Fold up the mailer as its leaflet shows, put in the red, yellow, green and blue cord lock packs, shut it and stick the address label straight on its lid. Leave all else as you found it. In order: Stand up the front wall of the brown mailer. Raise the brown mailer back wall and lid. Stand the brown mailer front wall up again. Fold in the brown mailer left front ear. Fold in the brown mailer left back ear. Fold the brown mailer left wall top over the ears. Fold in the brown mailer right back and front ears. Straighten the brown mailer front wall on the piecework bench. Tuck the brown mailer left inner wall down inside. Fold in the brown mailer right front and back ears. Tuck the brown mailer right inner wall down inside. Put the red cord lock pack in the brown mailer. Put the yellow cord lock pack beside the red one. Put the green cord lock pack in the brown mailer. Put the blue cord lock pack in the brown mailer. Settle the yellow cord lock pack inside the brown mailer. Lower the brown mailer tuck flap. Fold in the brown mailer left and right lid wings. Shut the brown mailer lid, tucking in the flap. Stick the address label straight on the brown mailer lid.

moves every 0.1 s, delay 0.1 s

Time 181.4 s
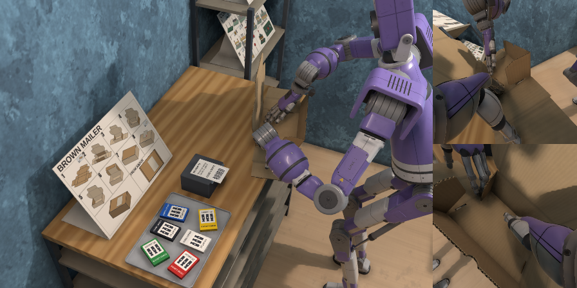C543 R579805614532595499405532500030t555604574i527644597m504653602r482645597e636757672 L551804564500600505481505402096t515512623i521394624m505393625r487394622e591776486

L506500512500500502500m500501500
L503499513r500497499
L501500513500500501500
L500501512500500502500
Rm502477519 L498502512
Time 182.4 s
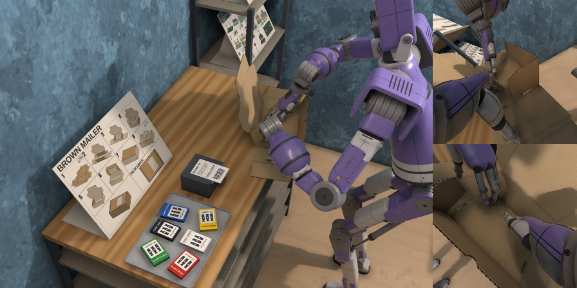C543 R579805614532595499405532500030t555604574i527644597m504653602r482645597e636757672 L554804574494600507481505402096t515512623i521394624m504393625r488393621e590779491

L500499494499500499500r499499499
L501498488
L499499483500500498500r499500500
Rm502478520 L496500482500500497500
L493500482499500497500r500501500
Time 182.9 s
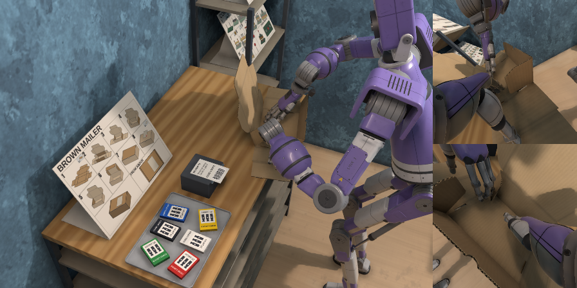C543 R579805614532595499405532500030t555604574i527644597m504653602r482645597e636757672 L554804568496600506481506402096t515512623i521394624m504393625r487392621e591777488

L490500484499500497500
Rm502478519 L488498486
L488495486500500498500
L494492482504500498500
L499490478507500498500e512496484
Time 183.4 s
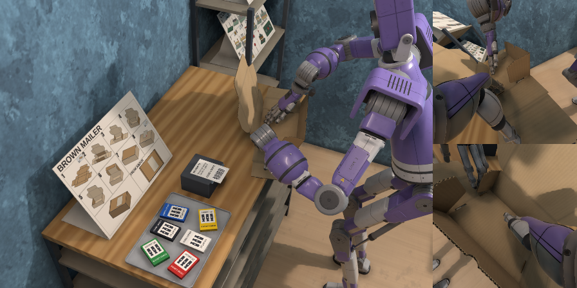C543 R579805614532595498405532500030t555604574i527644597m505654602r482645597e636757672 L549802559501600507481507402096t515512623i521394624m504394625r487393621e590774483

Rm501479518 L501494485505500499500
hold
hold
hold
L501496489505501498500t500493501i500502501m500503500r500504501
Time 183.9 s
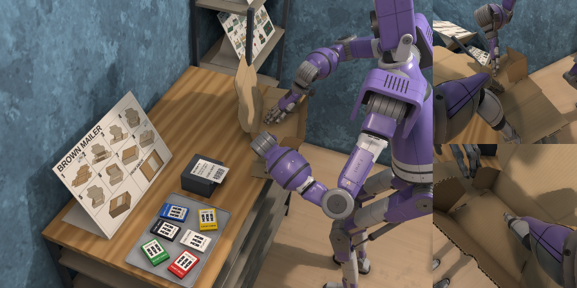C543 R579805614532595498405532500030t555604574i527644597m504654602r482645597e636757672 L550799554502599513482513403096t515512623i521394624m504394625r487393621e594773478

L503493477510501497500t500487501i500508501m500509500r500510501
Rm501479518 L505494473513500497500t500485501i500511501m500513500r500513500
L505497475514500497500t500487500i500512500m500512500r500511500
Rm502479517 L505500475516500496500t500487500i500511500m500512500r500511500
L506502476516500496500t500493500i500511500m500512500r500512500
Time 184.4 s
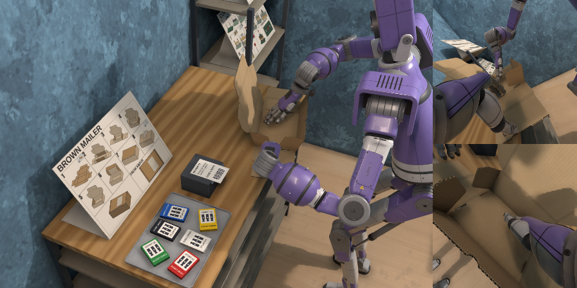C543 R579805614532595498405532500030t555604574i527644597m504654601r482645597e636757672 L552796544506595531482532407074t515496624i521407626m504407625r487406622e603772472

Rm502478518 L506503478516500496500t500493500i500511500m500512500r500512500
L505504479516500496500t500493500i500501500m501500500r500504500
Rm502477519 L505507482516500497500t501478497i499508499m500502499r500502500
L504509486516500497500t500499500i500503500m500503500r500502500
L503510489514500496500t501490498i500510499m500508499
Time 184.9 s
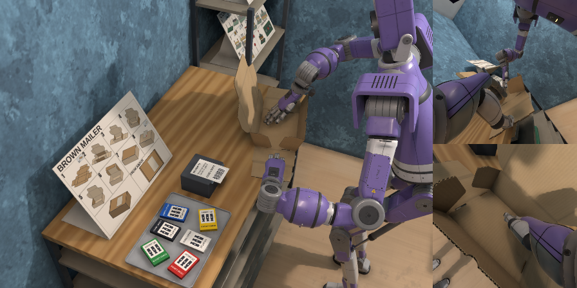C543 R579805614533595498405533500030t555604574i527644597m504654601r482645597e636757672 L556798532511577562485563424040t515475623i521422625m504419625r487419622e614776473

Rm502476520 L502510490514500497500t500510501i500499500m500502500
L502511490514501497500m500499501
L502511491514501497500m500498501
Rm501476520 L502511493514500497500
L503512494515500496500
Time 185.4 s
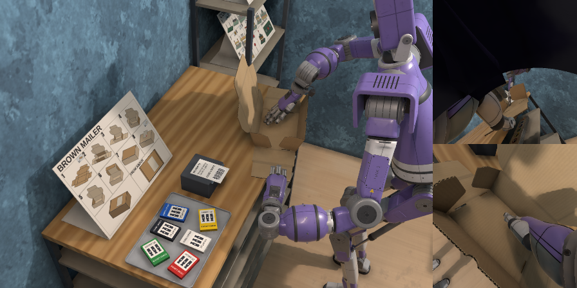C543 R579805614532595499405532500030t555604574i527644597m505653601r482645597e636757672 L558802527515556581489583445047t515484624i521422625m504422625r487421622e615781478

Rm501475521 L502513496515501496500
L500514500515501497500
L500514503514500497500e484505516
Rm502476521 L501514505514500497500e482498506
L500509503508500498500
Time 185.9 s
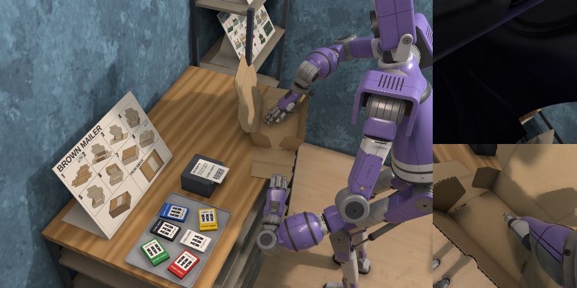C543 R579805614532595499405532500030t555604574i527644597m504653602r482645597e636757672 L559809527518528594495596472048t515485624i521422625m504422625r487421622e608785487

hold
Rm501477519
Rm501476520
L500500501
Rm501477519 L501501510
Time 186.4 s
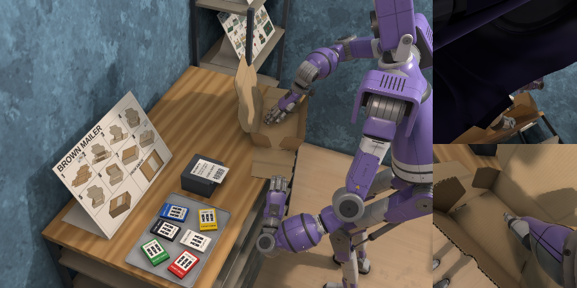C543 R579805614532595499405532500030t555604574i527644597m504653602r482645597e636757672 L560810528518524595496597476048t515485624i521422625m504422625r487421622e605784487

L503502519
Rm502478518 L503501522e508504504
L503501523
Rm502477519 L503501523
L504501523
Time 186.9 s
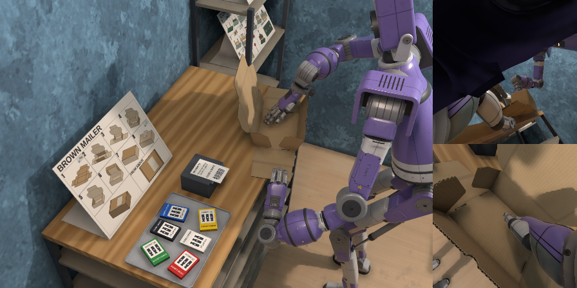C543 R579805614532595499405532500030t555604574i527644597m504653602r482645597e636757672 L561810538518524595496597476048t515485624i521422625m504422625r487421622e609786489

L504501523
Rm501477519 L504501521
L502501513
L500500505
hold
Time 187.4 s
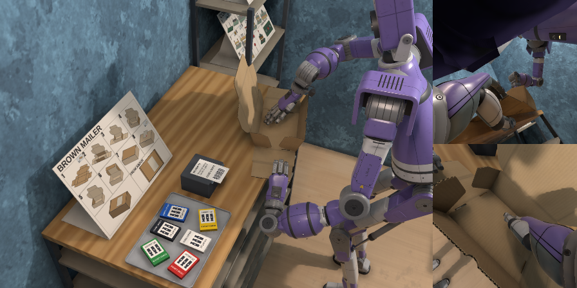C543 R579805614532595499405532500030t555604574i527644597m504653602r482645597e636757672 L563811548518524595496597476048t515485624i521422625m504422625r487421622e612789493

hold
Lt500496500i500502500m500503500r500503500
Lt500494500i500505500m500505500r500505500
Lm500505500r500505500
Lt500496500i500504500m500505500r500505500
Lt500496500i500504500m500505500r500505500
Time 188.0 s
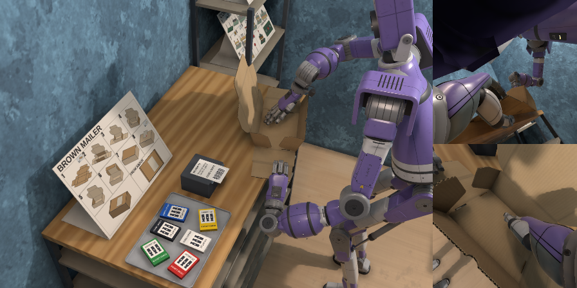C543 R579805614532595499405532500030t555604574i527644597m504653602r482645597e636757672 L563810548518524595496597476037t515479624i521426625m504427625r488426622e613789493

Rm502477518 Li500504500m500505500r500505500
Lt499496500i500504500m500505500r500506500
Lt499496500i500504500m500505500r500505500
Rm501476519 Lt500496500i500504500m500505500r500506500
Rm501478519 Lt500496500i500504500m500505500r500506500
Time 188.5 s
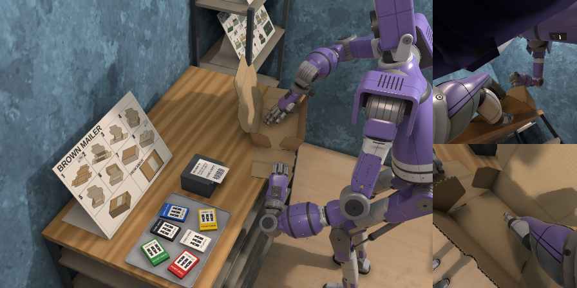C543 R579805614532595499405532500030t555604574i527644597m505653601r482645597e636757672 L563810548518524595496597476025t515473624i521433625m504435625r488435622e613789493

Lt500496500i500504500m500505500r500506500
Rm501477520 Lt500496500i500504500m500505500r500506500
Lt500496500i500504500m500505500r500506500
Lt500496500i500504500m500505500r500506500
Lt500495500i500504500m500505500r500505500
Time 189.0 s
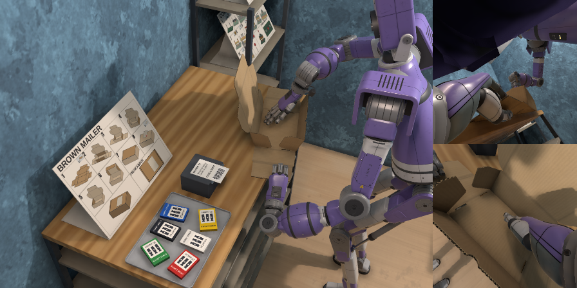C543 R579805614532595499405532500030t555604574i527644597m504654602r482645597e636757672 L563810548518524595496597476011t515467624i521439625m504443626r487445622e613789493

Lt500495500i500505500m500506500
Lt500495500i500505500m500502500r500501499
Lt500495500i500505500m500500499
Lt500500499i500505500
Rm502476520 Lt500493497i500503498m500505498r500502499
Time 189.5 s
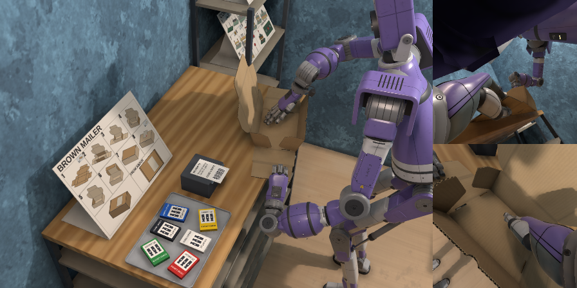C543 R579805614532595499405532500030t555604574i527644597m504654602r482645597e636757672 L563810548518524595495597476001t515462625i521446626m504445626r487447622e613789493

Lt502480492i499510495m500509496r501503499
Lt504469486i499516492m501512495r501505498
Lt504467483i499517491m501512494r501505498
hold
L500500500499500500500i498517492
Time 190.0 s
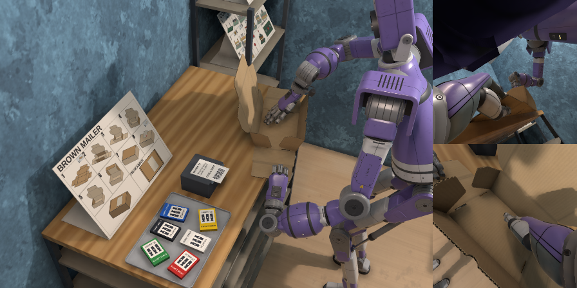C543 R579805614532595499405532500030t555604574i527644597m505653602r482645597e636757672 L563810548518524595495597476000t515460624i521448624m504447626r488448621e612789493

L500494500494500501500
L500488501489500502500e511493479
L500486503487500502500
Rm501476520 L500485503486500502500
L500485504487500502500
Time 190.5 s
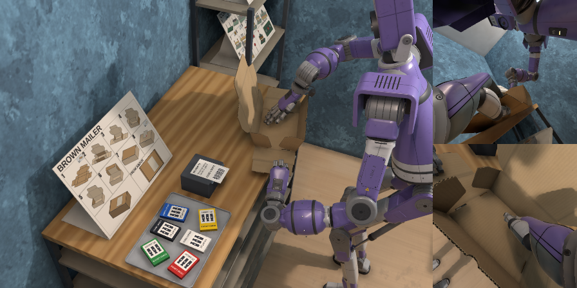C543 R579805614532595499405532500030t555604574i527644597m504654602r482645597e636757672 L564807548518538591492593463000t514460624i517448624m504447625r488448621e616787487

L501485504487499502500
L500485505487499502500
L500485506487500502500
L500486506487500502500
L500487506487499502500
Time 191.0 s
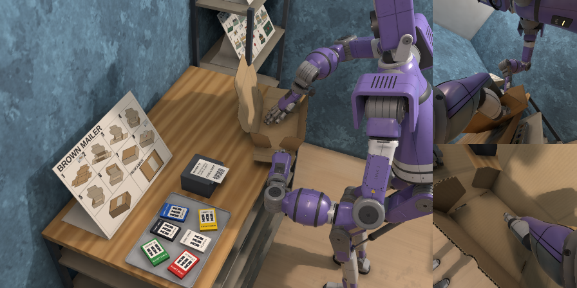C543 R579805614532595499405532500030t555604574i527644597m504653602r482645597e636757672 L564799551515562577488578439000t514460624i517448624m504448625r488448622e618781477

L500490505488499503500
L500493504488500502500
L499494504488500502500
L499494503489500502500e490485488
L499494504489499502500
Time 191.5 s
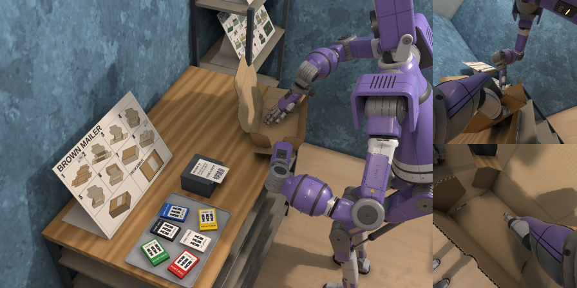C543 R579805614532595499405532500030t555604574i527644597m504653602r482645597e636757672 L564795553512578561485563424000t514460624i517448624m504448626r488448622e615774470

L499494504489499502500
L499494504489500502500
L499494504488500502500
L499495504488499502500i503517491
L500495504489499502500
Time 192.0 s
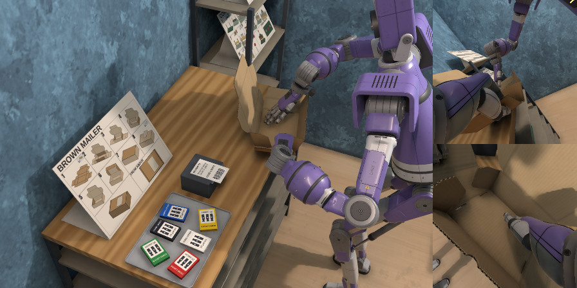C543 R579805614532595499405532500030t555604574i527644597m505653602r482645597e636757672 L565793555509590543482544412000t514460624i517448624m504447626r488448622e608767466

L499496502493499502500
L499498500i501516492
hold
hold
L499495503495500500500
L500492508490500501500
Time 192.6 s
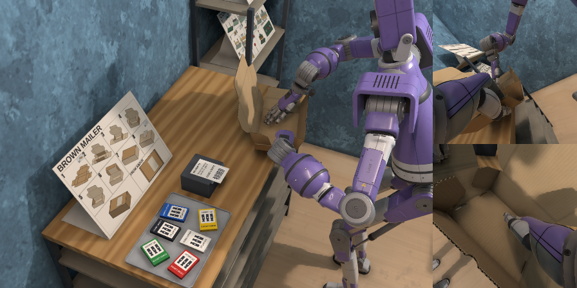C543 R579805614532595499405532500030t555604574i527644597m505653602r482645597e636757672 L565792556506594534482535408000t515460624i518448624m504447626r488448622e604764464

L501491510488500502500
L500491509488500502500
L500493508489499502500
L501493509488499502500
L501493510488500502500
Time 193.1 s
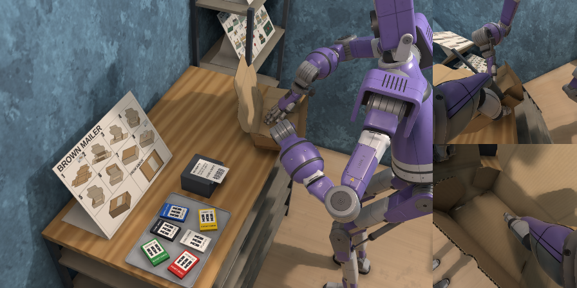C543 R579805614532595499405532500030t555604574i527644597m505653602r482645597e636757672 L566789559503599517481517403000t515460624i518448624m504447626r488448621e592760468

L501493510489500502500
L501494510489499502500
L501495511488499502500
L501495512487500503500
Rm501477520 L501495513487500503500
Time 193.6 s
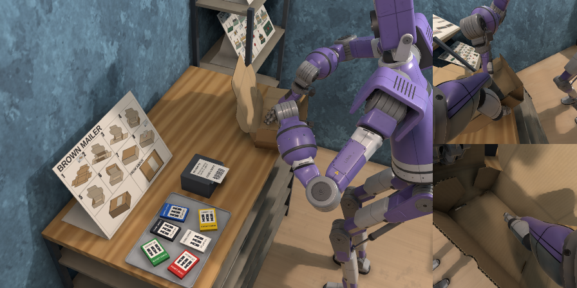C543 R579805614532595499405532500030t555604574i527644597m504653602r482645597e636757672 L567786565499600493481493402000t515460624i518448624m504447626r488448621e580762479

L502495515487499502500t503468483i502517492
L502495515487499502500
Rm501478519 L502495515487500503500e478494535
Rm501477519 L503496515488500503500e478489532
L502497514489500502500i501516493e482489529
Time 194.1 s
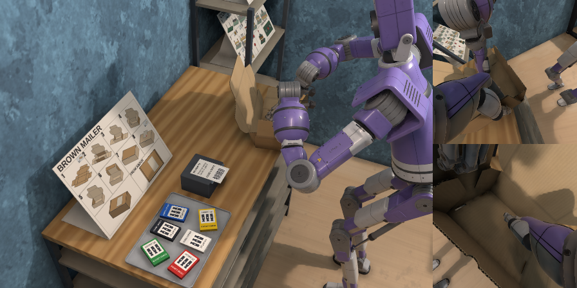C543 R579805614532595499405532500030t555604574i527644597m504653603r482645597e636757672 L568784571494595469482469407000t515460624i518448624m504447626r488448622e568762498

L501498512490500502500e486490526
Rm501479517 L501499511491500502500i500515493
L502499511491500502500i498512494e490492524
L502500512491500502500e490489524
L501500511492499502500
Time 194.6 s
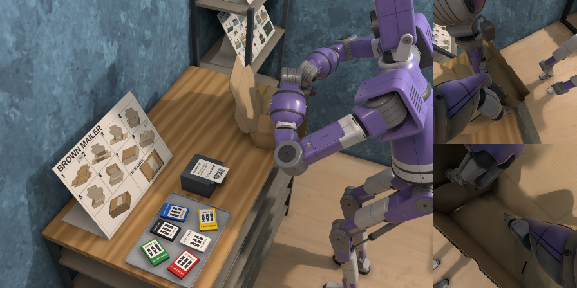C543 R579805614532595499405532500030t555604574i527644597m504652603r482645597e636757672 L569783577491587452483451414000t515460624i521448625m504447626r488448621e561757513

L500499507495499501500i499514494
Rm501480517 L500499503
Li500515493
L499499502500500501500i501517492
Rm501481516 L499499502
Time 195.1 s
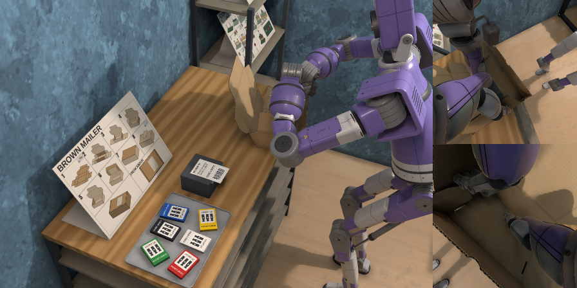C543 R579805614532595499405532500030t555604574i527644597m504652603r482645597e636757672 L570783579490583445484444418000t514460624i518448624m504447626r488448622e559755519

Li501516493
Li498512495e498496499
L499500498499500500500i500514494
L497500495498500500500i502517492e496493495
L497500494i499514494e495491494
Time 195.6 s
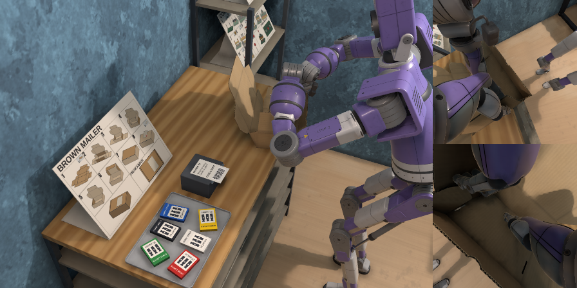C543 R579805614532595499405532500030t555604574i527644597m504653602r482645597e636757672 L570783579489583445484444419000t515460624i521447625m504447626r488448622e559754518

Rm502481517 L497500494498499501500e495491494
L497501495497499501500i500516493e496492495
L496501495
L496501495498500501500e497492495
L497502494498500501500i502517491e496490495
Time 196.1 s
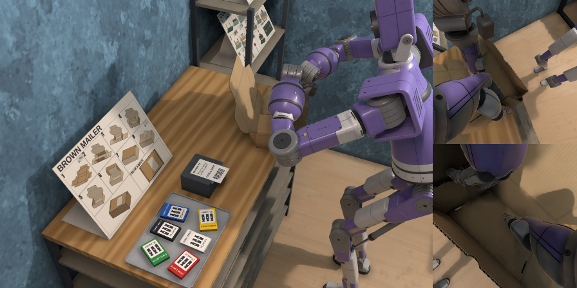C543 R579805614532595499405532500030t555604574i527644597m505654601r482645597e636757672 L569784576489581443485442420000t514460624i518448625m504447626r488448621e557750515

L497502494
L497502493498499500500e498492493
Rm501480518 L497502493i500515493r500504498
L497503493e498492493
L497504494498500500500
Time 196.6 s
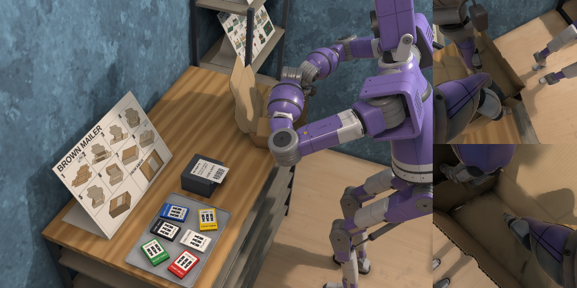C543 R579805614533595498405533500030t555604574i527644597m505654601r482645597e636757672 L568785572488580441485440421000t515460624i519448624m504447626r487448621e556746511

Rm501479518 L497503494i501516492e498492494
L497504494
Rm500479519 L497504494i499513494r501503499e499493494
L498503496i495506498
Li496507497
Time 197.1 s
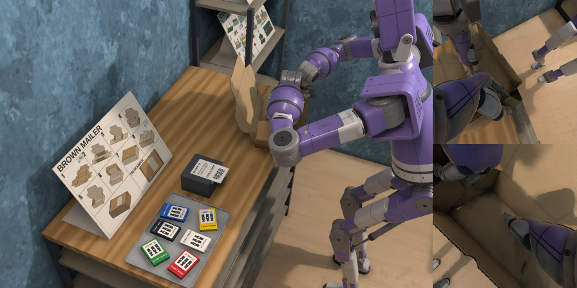C543 R579805614532595498405532500030t555604574i527644597m504654602r482645597e636757672 L567786569488579440484439422000t516461624i525448624m504448625r487449621e555743508

Li498513494
hold
L498502499t502475489i499510496m501509496
L498498497505499500500t501491497i500503499m500503499r500501500
L497494495510499498500t500501500i501499500m500499500r500499500
L497492493512500497500i501499500m500499500r500499500
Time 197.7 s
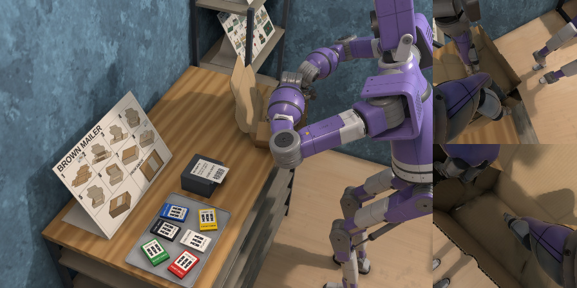C543 R579805614532595498405532500030t555604574i527644597m504654601r482645597e636757672 L567786568489583445484444419000t515461624i520446625m504446626r487447622e555742505

Rm501479518 L497491493513500497500t500501500i501499500m500499499r500498499
L497491493513499498500t500502499i500499499m500500498r500499499
Rm501478518 L497492492512499498500t500505499i500496499m500495498r500494500
L497492492511500497500t500512500i500489500m500488499r501489500
L497492493511500497500t500515500i500486500m500486499r501490500
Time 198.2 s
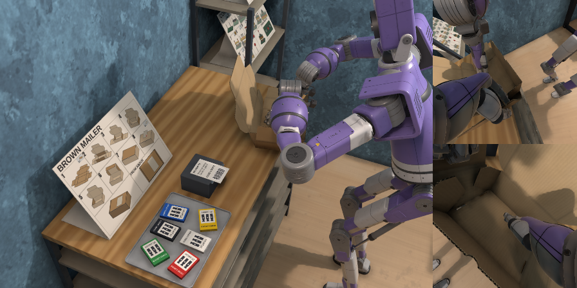C543 R579805614532595498405532500030t555604574i527644597m504653602r482645597e636757672 L566782564493594466483465408011t515466623i521441625m504440625r487441622e561740488

L497492492512500497500t500509500i500492500m500492500r500491500
L497490491512500497500t500503500
L496487491512500497500m500501501
L496485491513500497500t500499501
L495485492513500497500
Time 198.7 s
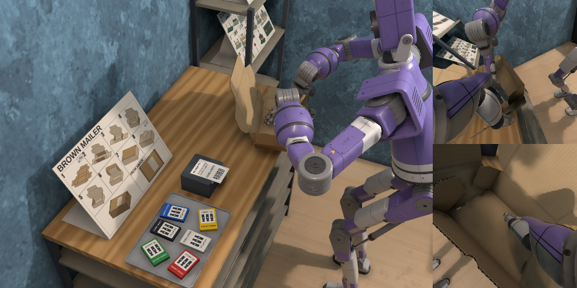C543 R579805614532595498405532500030t555604574i527644597m504653602r482645597e636757672 L565775561498599489481489402032t515477624i522430625m504430625r487430622e570735472

Rm501478519 L494486492512500497500
L493487491511500498500
L493488490510500498500
Rm501478519 L493490489509500497500
L493491490508500498500
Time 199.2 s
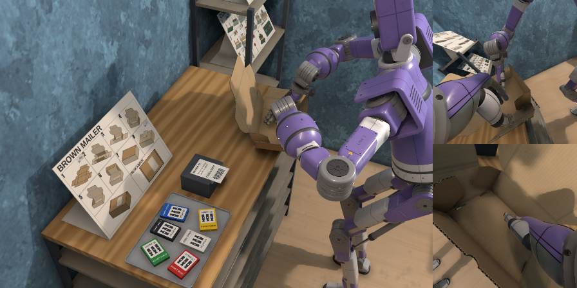C543 R579805614532595498405532500030t555604574i527644597m504654602r482645597e636757672 L563768556502599511481511402031t515477625i522430625m504430625r487430622e581726461

L495495494505500499500
hold
hold
hold
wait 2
Le500504501
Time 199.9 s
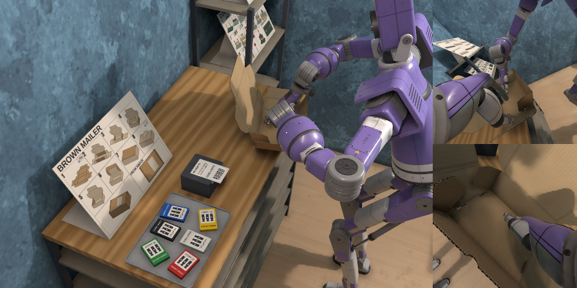C543 R579805614532595499405532500030t555604574i527644597m504654602r482645597e636757672 L561766554503598517481517403031t515477625i522430625m504430625r487430622e585722458

hold
Le501508500
L499500501
Le501511501
Le501514501
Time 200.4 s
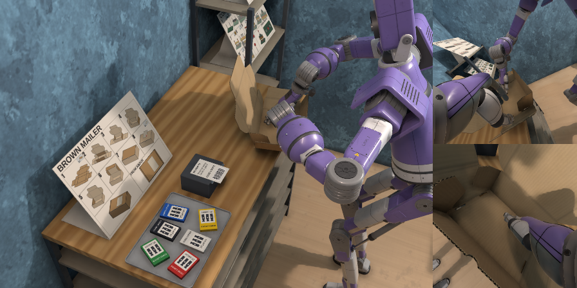C543 R579805614532595499405532500030t555604574i527644597m505653602r482645597e636757672 L562766554503598517481517403031t515477625i522430625m504430625r487430622e585725458

Le501516502
Rm500478519 Le501520503
Li499499501m500499500r500499500e501524505
L498504496502500499500t500506500i499494501m500493500r500493500e507519500
L496510488505500499500t500511500i500489500m500488500r500488500e516507491
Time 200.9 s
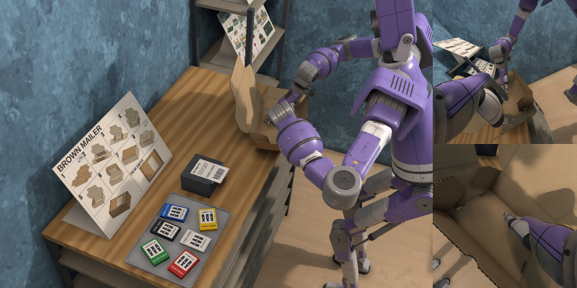C543 R579805614532595499405532500030t555604574i527644597m504653602r482645597e636757672 L562766554503598517481518403032t515477625i521430625m504430625r487430622e586735459

L495513483507500499500
L494514481507500498500
Rm501478519 L493513482507500498500
L494513482507500498500e522525500
L495514483507500498500
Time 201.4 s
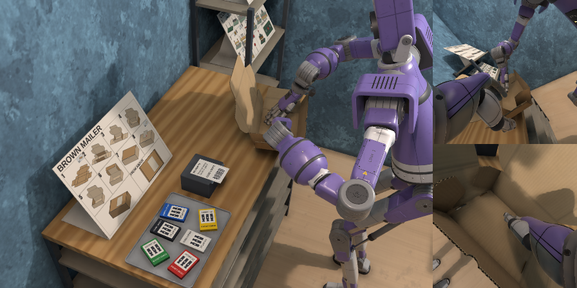C543 R579805614532595498405532500030t555604574i527644597m504653602r482645597e636758672 L559772546506595530482530406054t515487625i521419625m504418626r487418622e597744456

L494515485508500498500
L493516488508500498500
L493515491507500498500
L494516495508500498500
L493517498508500499500
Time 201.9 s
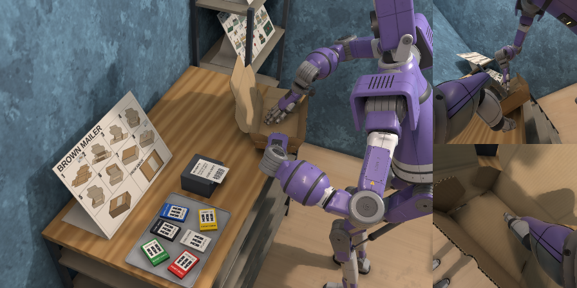C543 R579805614532595499405532500030t555604574i527644597m504653602r482645597e636757672 L557779538509589544483545412054t515487625i521419625m504418626r487418622e606756458

L493517499508500499500
L494514501507500498500
L496510504505500498500
L498506507504500499500e499505504
L500502510
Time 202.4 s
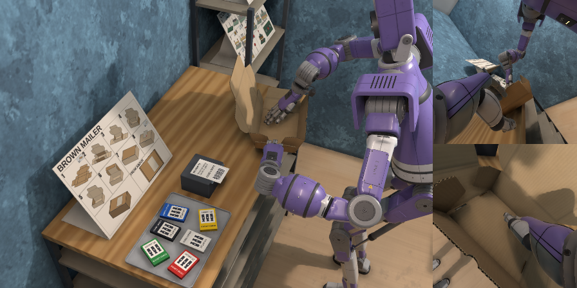C543 R579805614532595499405532500030t555604574i527644597m504653602r482645597e636757672 L554786538511582556484557419054t515487625i521419625m504418626r487418622e607764463

L501499513501500500500
L502496516
L502493518
L503492520499500500500
L504492521
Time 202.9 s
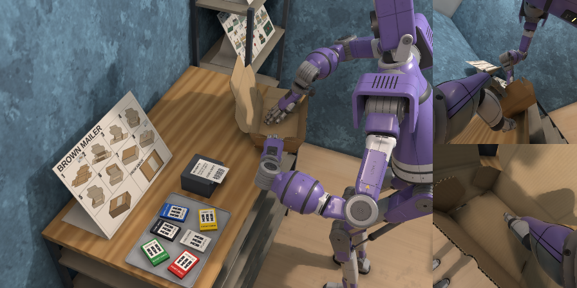C543 R579805614532595499405532500030t555604574i527644597m504653602r482645597e636757672 L555785546511580559485560421054t515487625i521419625m504418625r487418622e606765464

Rm501478518 L504492522498500500500m500501500
L503492521497500500500
L503493522497500501500
L503494523497500501500
L503495523
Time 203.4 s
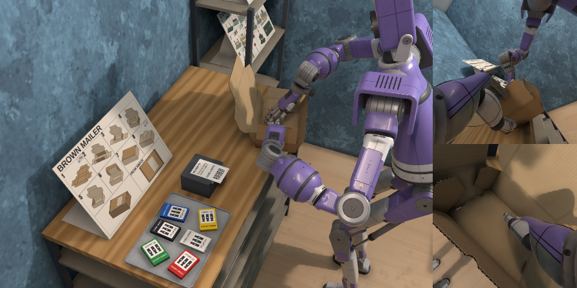C543 R579805614532595499405532500030t555604574i527644597m504653602r482645597e636757672 L557781558511583555484556419054t515488625i521419625m504419625r487418622e600764466

L504498523498500500500e488499506
Rm501479518 L505500523497500500500
L504501523498499501500
L504504523499500501500
L503506522499500500500
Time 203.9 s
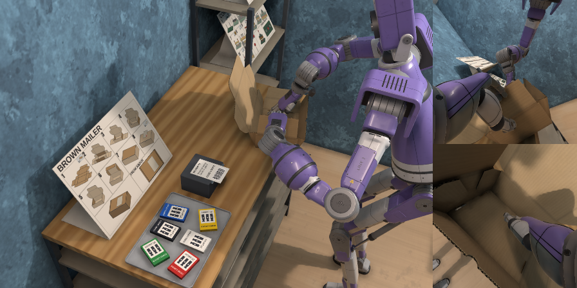C543 R579805614532595499405532500030t555604574i527644597m504653602r482645597e636757672 L560780570510585551484552416053t515488625i521419625m504419625r487418622e594765470

L502509520498500500500
L502511518
L502514516498500501500i499498501
L502517514497499501500m500499500
L502514511497499500500
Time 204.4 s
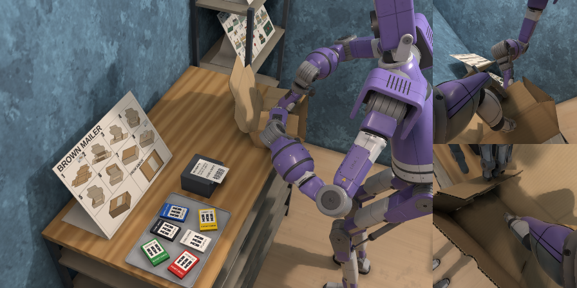C543 R579805614532595499405532500030t555604574i527644597m504653602r482645597e636757672 L562785580509587548483549415054t515488625i521419625m504419625r487418622e590769478

L500507505498500500500
Lm500498501
Li500500499m500497501
hold
Rm501479519 L500504502
L500506502497500500500i501500500m500497502
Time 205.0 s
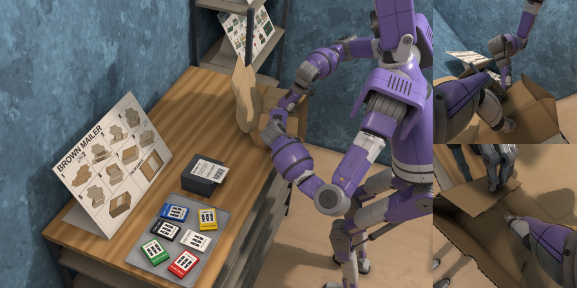C543 R579805614532595499405532500030t555604574i527644597m504653602r482645597e636757672 L562788583509588546483547413054t515488625i521418625m504420624r487418622e589771480

L500508502496500500500m500496502
Rm501480518 L500509501496500500500
R499501501500500500500m501479518 L499500501500500500500
Li500502500m499496503
hold
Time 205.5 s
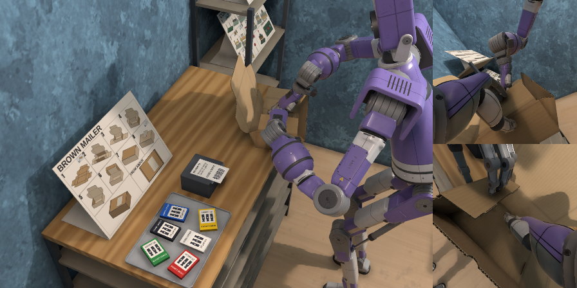C543 R578804614527596499404527500025t555604574i527644597m505643613r482645597e637757672 L562788583508589546484547413055t515488625i521418625m504418625r487418622e589771479

Rm500492506
Rm500493505 Lm500498501
Rm500495504 Lm500499501
Rm500496503 L499503500m500499500
Rm499497502 L499504499m500499500
Rm499499501 L499505498m500501500
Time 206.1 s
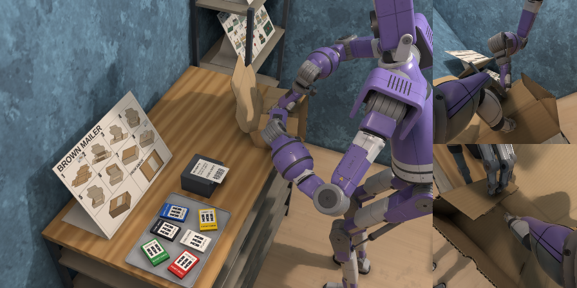C543 R578804614529596499404529500025t555604574i527644597m505643612r482645597e637757672 L562788583508589546483546413055t515488625i521419625m504417626r487418622e589771480

Rm499500500
Rm499500500 Lm500503500
Rm499501499 Lm500504500
Rm499502498 Lm500505499
R501502502m499502498 Lm500506499
R502495504m499503497
